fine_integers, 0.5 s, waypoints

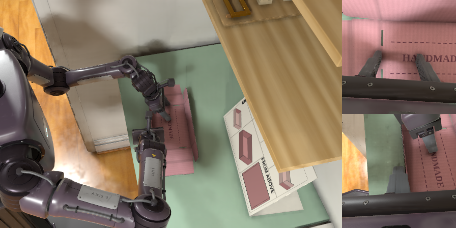R 458 60 53, 20 71 -68, 96 -27 0, 0. L 568 141 17, 41 -13 -90, -31 -95 0, 64. Base. Camera 260 -675 1215, 21 54 -81, 93 -36 1
45782,5984,5289,-19894,-15179,-8773,0,56756,14055,1675,29598,-4740,6750,6443,0,0,0

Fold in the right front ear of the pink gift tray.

40685,567,2591,-20562,-15595,-7925,0,56544,14149,721,29622,-4829,6601,6505,12,-23,2
